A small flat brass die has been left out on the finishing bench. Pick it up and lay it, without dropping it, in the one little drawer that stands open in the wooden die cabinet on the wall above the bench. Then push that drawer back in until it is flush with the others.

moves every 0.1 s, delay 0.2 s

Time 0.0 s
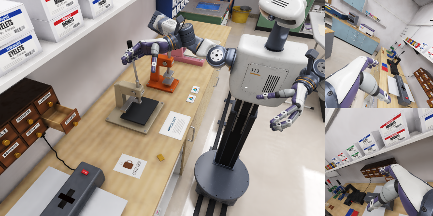C545 R477608414460539417408485537096t515488623i521606624m504606625r487607622l472604602e494616520 L582621372408539496496501600096t515512623i521394624m504394625r487393622l472396602e683638352

hold
B500500498
B502500493
B504500487
B506500480
B507500472
B509500466
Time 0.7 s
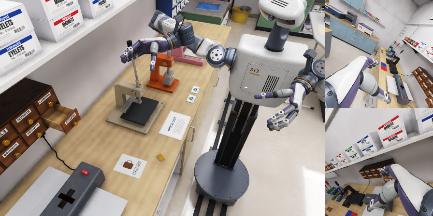C545 R475608419457539419410485540096t515488623i521606624m504606625r487607622l472604602e495616523 L578621372408539499500501600096t515512623i521394624m504394625r487393622l472396602e678638349

B511501459
B514501453
B516501447
B518503442
B519504438
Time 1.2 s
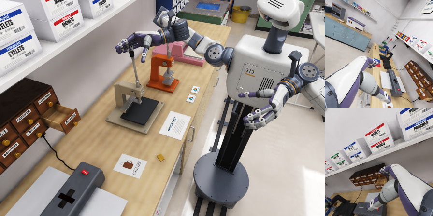C545 R466607437445539426417485554096t515488623i521606624m504606625r487607622l472604602e502616537 L560621375409539514516501599096t515512623i521394624m504394625r487393622l472396602e655638336

B521505432
B523506428
B525508424
B525511422
B525513419
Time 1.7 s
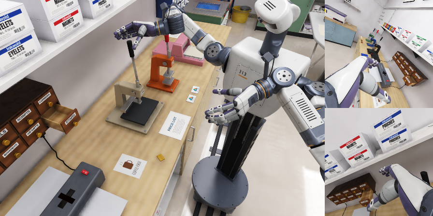C545 R459608465428539442433485573096t515488623i521606624m504606625r487607622l472604602e519616553 L535621382416539536540501592096t515512623i521394624m504394625r487393622l472396602e617638320

B527514415
B526516415
B526519413
B524520414
B523521413
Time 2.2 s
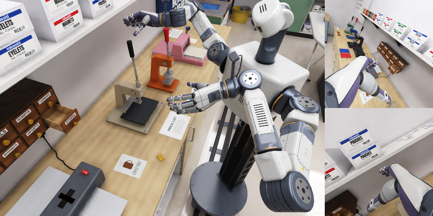C545 R463608498414539467459485590096t515488623i521606624m504606625r487607622l472604602e548616563 L510622395431540560566501575096t515512623i521394624m504394625r487393622l472396602e570638311

B521522415
B520524415
B517524417
B515524420
B513523422
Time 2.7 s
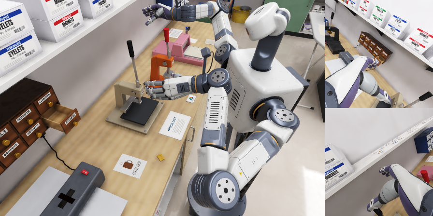C545 R482608525408539495489485598096t515488623i521606624m504606625r487607622l472604602e583616561 L495622413453540579586501551096t515512623i521394624m504394625r487393622l472396602e525638315

B511522426
B509521429
B507520434
B505518440
B503516444
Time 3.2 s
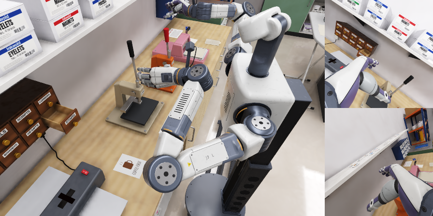C545 R509608542410539520516485598096t515488623i521606624m504606625r487607622l472604602e615616549 L490622431476540589597501526096t515512623i521394624m504394625r487393622l472396602e494638328

B502515449
B502513455
B502511461
B501508468
B500506475
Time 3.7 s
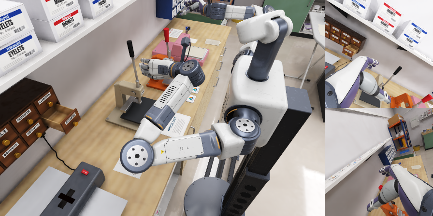C545 R531608549415539536533485593096t515488623i521606624m504606625r487607622l472604602e637616537 L493621443492539592600501508096t515512623i521394624m504394625r487393622l472396602e477638341

B500505482
B500503488
hold
hold
hold
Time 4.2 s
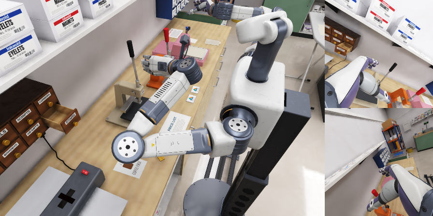C545 R539608551418539541539485591096t515488623i521606624m504606625r487607622l472604602e644616532 L495621447498539592600501502096t515512623i521394624m504394625r487393622l472396602e473638347

Lm500501500
Li498500500m500515500r500508501l500501501
Li496500500m500547485r500538496l502520507
Li495500500m501555465r502563471l505552498
Lm502543453r502555450l507563471
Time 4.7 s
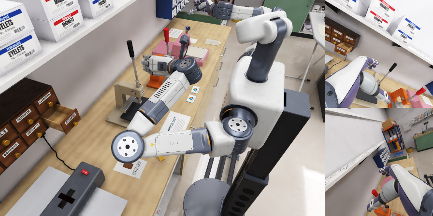C545 R539608551418539541539485591096t515488623i521606624m504606625r487607622l472604602e644616532 L494621447498539592600501502093t515512623i519394624m504413624r487406623l472400605e473638346

Li498500500m502519463r502528451l505543452
Lr501505472l502514460
Ll500500482
Lr500500497
Lr500500498l501500498
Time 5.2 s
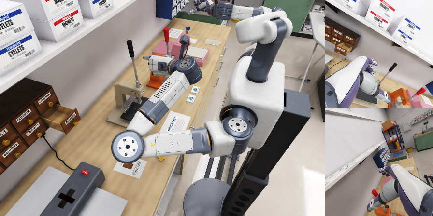C545 R539608551418539541539485591096t515488623i521606624m504606625r487607622l472604602e644616532 L494621447498540592600501502071t515512623i516395624m506457575r490460568l478461562e473638346

L500502501499500499500
L501506502498501497500
L503511503497502495500
L504516504496504493500
L506520505495505490500
L508523505494505488500
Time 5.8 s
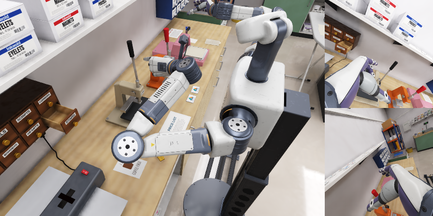C545 R539608551418539541539485591096t515488623i521606624m504606625r487607622l472604602e644616532 L495625448501542591600497500071t515512623i516395624m506457574r490460566l479461560e473640347

L511527505492506485500
L514530505491508483500e500519505
L518532505491509481500e501522507
L522533504491510479500e502523507
L526533503490511476500e502523505
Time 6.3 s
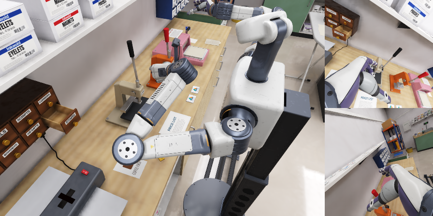C545 R539608551418539541539485591096t515488623i521606624m504606625r487607622l472604602e644616532 L501638450522550584596472491071t515512623i516395624m506457574r490460566l479461560e473647349

L531532501489512474500e503526507
L535529499490513471500
L538525496490514469500
L540519494490515467500
L542512492491515466500
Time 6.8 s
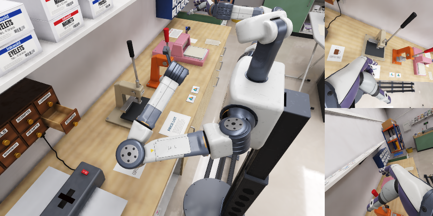C545 R539608551418539541539485591096t515488623i521606624m504606625r487607622l472604602e644616532 L518653450559545567571432483071t515512623i516395624m506457574r490460566l479461560e475661352

L542505490492515463500
L540497488492515461500
L536488487493516458500
L529480486494516456500
L521473486495515455500e520536504
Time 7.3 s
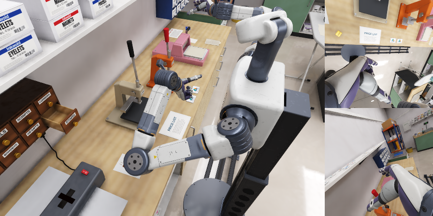C545 R539608551418539541539485591096t515488623i521606624m504606625r487607622l472604602e644616532 L539655444590505543513402484071t515512623i516394624m506457574r490460566l479461560e481677355

L512468486495515454500e522535503
L502466484496515453500e525535502
L496469479496517453500e531537500
L493474473497520454500e534537497
L487478469500522454500e537536495
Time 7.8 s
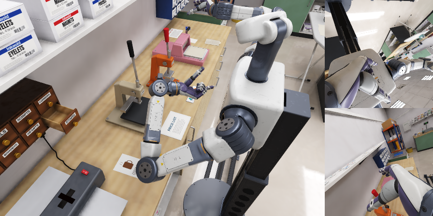C545 R539608551418539541539485591096t515488623i521606624m504606625r487607622l472604602e644616532 L546638436576440523438422500071t515512623i516394624m506457574r490460566l479461560e493695356

L479483469502522454500e539534494
L468488471503520453500e542532493
L459494475503519453500e544529493
L452503479504517453500e544526492
L448514482505515452500e545523492
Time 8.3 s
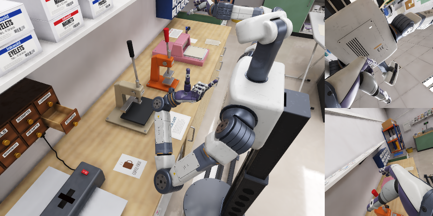C545 R539608551418539541539485591096t515488623i521606624m504606625r487607622l472604602e644616532 L533627421515401506405488530071t515512623i516394624m506457574r490460566l479461560e512711352

L446526485505512452500e547521491
L446537488504511452500e548518490
L449548490504509452500e547514490
L454557492504508453500e547511490
L462565494504506455500e545508491
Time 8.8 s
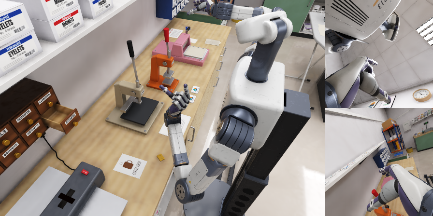C545 R539608551418539541539485591096t515488623i521606624m504606625r487607622l472604602e644616532 L503638413440420506433554551071t515512623i516394624m506457574r490460566l479461560e534720347

L470571496503506456500e545506491
L479576497502505457500e543503491
L488578497502504458500e542501491
L497577497502502461500e539499492
L505576497501502463500e537497493
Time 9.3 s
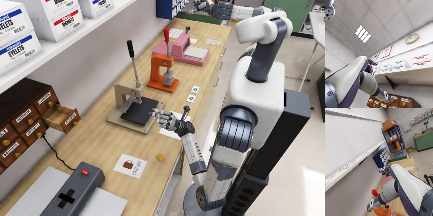C545 R539608551418539541539485591096t515488623i521606624m504606625r487607622l472604602e644616532 L486675411402482512492581558071t515512623i516394624m506457574r490460566l479461560e554722341

L513571497501502465500e534496492
L519568497500502467500e532495493
L523561497500501470500e529495494
L525556497500501473500e527494495
L526549497501501475500e523494495
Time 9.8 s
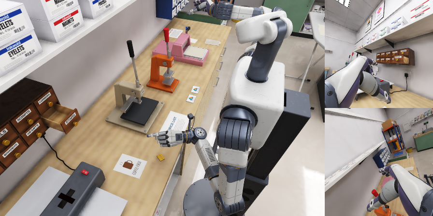C545 R539608551418539541539485591096t515488623i521606624m504606625r487607622l472604602e644616532 L491713410410540516541570558071t515512623i516394624m506457574r490460566l479461560e571720338

L526542497500501478500e520494495
L525536498500501481500e517494496
L522529498500501484500e515495497
L519523498500500488500e512496498
L515516498500500491500
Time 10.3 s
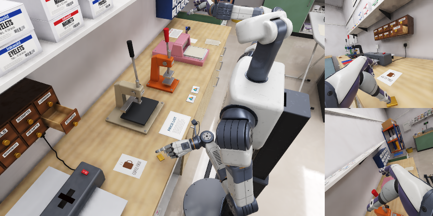C545 R539608551418539541539485591096t515488623i521606624m504606625r487607622l472604602e644616532 L504737408431571518565549558071t515512623i516394624m506457574r490460566l479461560e580717335

L510511499500500493500
L505506500
hold
hold
hold
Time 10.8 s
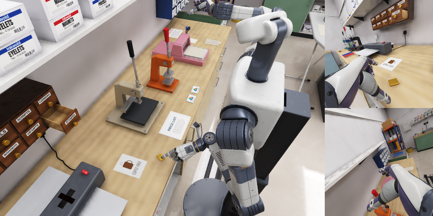C545 R539608551418539541539485591096t515488623i521606624m504606625r487607622l472604602e644616532 L510743408441579518571541558071t515512623i516394624m506457574r490460566l479461560e583716335

L496501501499500495500t500491501i500509501
L492504503497500490500t500488501i500511501
L485507506495499483500t500487501i500513501e481510516
L481511508493499478500t500490497i499513491e473513524
L476512509492500474500t500489491i500514486e472514533
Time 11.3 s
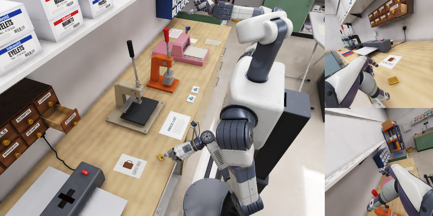C545 R539608551418539541539485591096t515488623i521606624m504606625r487607622l472604602e644616532 L508745409451586514575534557054t515501624i516406625m506457574r490460566l479461560e581718339

L477514509492500473500t501487483i501512483e477511541
L478516510493500473500t500490485i500503492e475509543
L481518509493499476500t500496492i501503496
L487519505495500484500t499500500i500499500
L493517502497500492500t500496500i501506497m500500499r500500499l500500499
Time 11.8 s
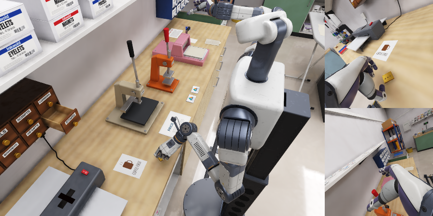C545 R539608551418539541539485591096t515488623i521606624m504606625r487607622l472604602e644616532 L498753413492600502584505555030t516485608i516421609m506457574r490460566l479461560e568723357

L498511500499500497500t500497498i500502499m500499500r501500500l500499500
Lt500493498i500505499m500500499r500500499l500500499
L500500500t501500499i500499501m500500501r500500501l500500501
hold
Li500498500
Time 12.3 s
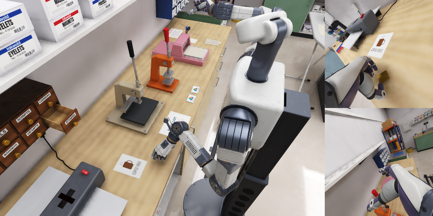C545 R539608551418539541539485591096t515488623i521606624m504606625r487607622l472604602e644616532 L497758413500600499584500555023t516480607i516426607m506457574r490460565l479461559e566724360

L500502500
L499504500
L499505500
L498506500
L498506500
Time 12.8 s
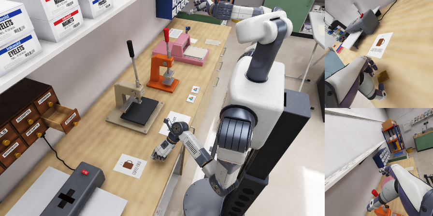C545 R539608551418539541539485591096t515488623i521606624m504606625r487607622l472604602e644616532 L497759414500600499584501554027t517482607i516424607m506457575r490460566l478461560e566724360

L498506500
L499506500
L500506500
L501506500
L500506500
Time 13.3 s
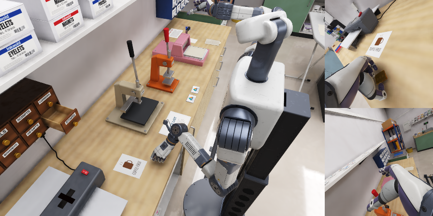C545 R539608551418539541539485591096t515488623i521606624m504606625r487607622l472604602e644616532 L496762414500600499584501555027t517482607i516424607m506457575r490460566l478461560e566724360

L500506499
L500505499
L500500500
Lt499500500
hold
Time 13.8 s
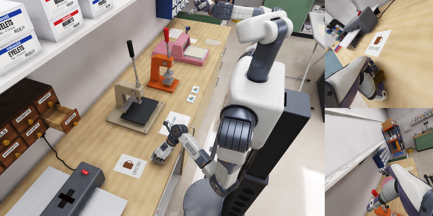C545 R539608551418539541539485591096t515488623i521606624m504606625r487607622l472604602e644616532 L496764414500600500584500555027t517482607i516424607m506457575r490460566l478461560e566724360

L500500500
hold
hold
Lt501495500i500505501
Li500505500
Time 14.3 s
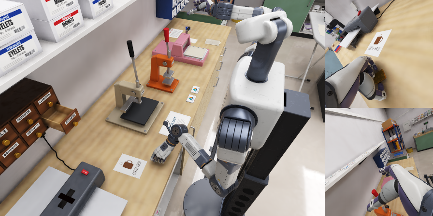C545 R539608551418539541539485591096t515488623i521606624m504606625r487607622l472604602e644616532 L496764414500600499584501555027t516482607i516424607m506457575r490460566l478461560e566724360

Li500505500
Li501505500
Lt500499500i500505500
Li500505500
Lt500504500i501505500
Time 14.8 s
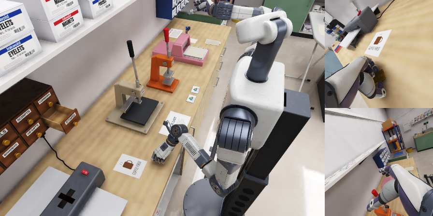C545 R539608551418539541539485591096t515488623i521606624m504606625r487607622l472604602e644616532 L496764414500600499584501555017t517477607i517432608m506457575r490460566l478461560e566724360

Lt500503500i500501500
Lt500497499i500502499m500500499r500500499l500500499
L500501500t500493499i500503499m500500497r500500497l501500497
hold
L500501500t501496499i501504499m500500497r500500497
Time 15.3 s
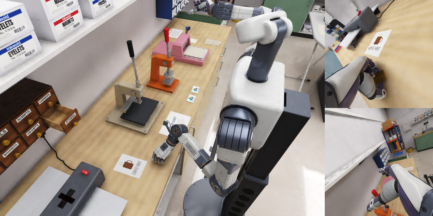C545 R539608551418539541539485591096t515488623i521606624m504606625r487607622l472604602e644616532 L496764414500600499584501555016t516476606i517435608m506457574r490460565l478461559e566724360

L500502500m500500497r500500497l501500497
Lm500500497r500500497
Lt500497499m500500497r500500497
Lm500500497r500500497l500500498
L499501500
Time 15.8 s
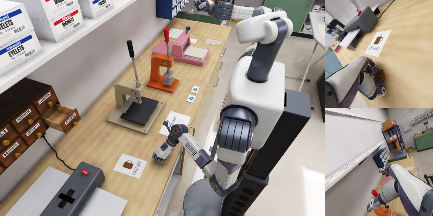C545 R539608551418539541539485591096t515488623i521606624m504606625r487607622l472604602e644616532 L496764414500600499584501555014t517475607i518434608m506457569r490460561l479461555e566724360

Lm500500497r500499498l500499498
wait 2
L500498500m500499499r499499499l500499499
L500493499
L500486500
L499479500500501501500
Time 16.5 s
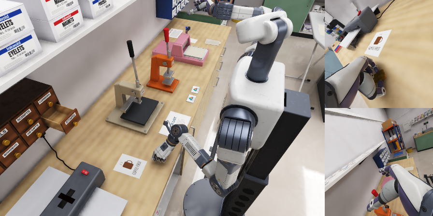C545 R539608551418539541539485591096t515488623i521606624m504606625r487607622l472604602e644616532 L496763414500600499584501555014t517475607i518434608m506456565r490459558l479459552e566724360

L497468501498501505500
L495457500495501509500
L492448501493500513500
L490444501491500516500
L488442501490501518500e476501507
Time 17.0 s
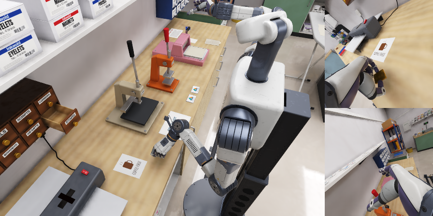C545 R539608551418539541539485591096t515488623i521606624m504606625r487607622l472604602e644616532 L494748413491600495584510553015t517475607i518434608m506456564r490459557l478459552e563724362

L486443500490501518500e478500510
L481445499491501516500e477499512
L476448500492501514500
L469449500493501512500
L465453499494501510500
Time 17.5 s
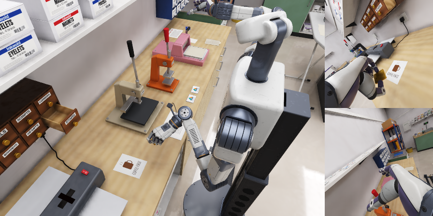C545 R539608551418539541539485591096t515488623i521606624m504606625r487607622l472604602e644616532 L486720413464591481578541548015t517475607i518434608m506456564r490459557l478459552e552724367

L461457498496501508500
L457459498496501507500e459490511
L455462497497500506500e458487511
L452463497497501505500e459485510
L452465497498501504500e462484510
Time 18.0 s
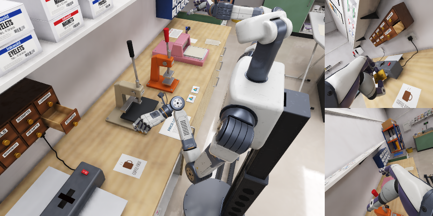C545 R539608551418539541539485591096t515488623i521606624m504606625r487607622l472604602e644616532 L467697412450583474571556543015t517475607i518434608m506456564r490459557l478459552e533719374

L452465497498501504500e462482509
L452464497498501504500e463479509
L452465498498501504500e464477508
L452465498498501504500
L451466497498501503500
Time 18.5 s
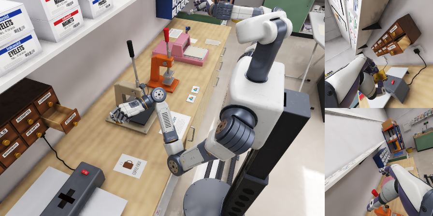C545 R539608551418539541539485591096t515488623i521606624m504606625r487607622l472604602e644616532 L443679411445579472568562540015t517475607i518434608m506456564r490459557l478459552e514710379

L451468497499501502500
L450471497
L451477497502500500500
L451483497503500498500
L451490497505500495500e476469506
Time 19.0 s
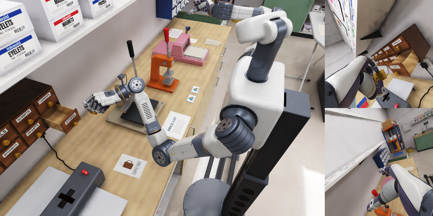C545 R539608551418539541539485591096t515488623i521606624m504606625r487607622l472604602e644616532 L418663410442576470566565538015t517475607i518434608m506456564r490459557l478459552e499696384

L452495497506500493500
L455500496507499492500
L458502497507499492500
L467504498506499493500
L477503499504500495500
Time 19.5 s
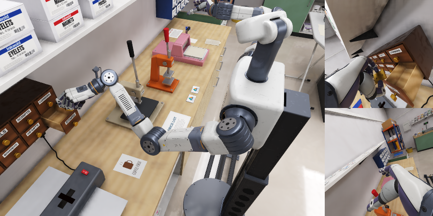C545 R539608551418539541539485591096t515488623i521606624m504606625r487607622l472604602e644616532 L395660408452584477572554545015t517475607i518434608m506456564r490459557l478459552e488679388

L488502500503500498500
L495501500
hold
hold
L496507501501500499500
